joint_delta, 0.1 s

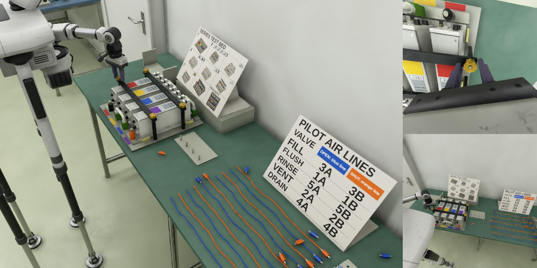R joints -88 95 77 140 77 94 105, 533 92 154, 0 0 -100, -37 93 0, 37. Torso joints 670. Base. Camera 53 -1466 1082, 41 65 -64, 85 -53 1

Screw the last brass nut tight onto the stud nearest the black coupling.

R489529510500487466201500 B500500500
